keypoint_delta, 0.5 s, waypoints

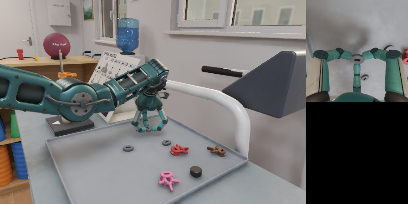R -6 344 711, 0 100 0, 25 0 -97, 28, tips 0 -22 136, 20 11 136, -19 11 136. Base. Camera 1231, 1 31 95, 100 -4 0

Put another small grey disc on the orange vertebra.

R500367501502501494499500503t500501500i499498499m502498499 B500500500
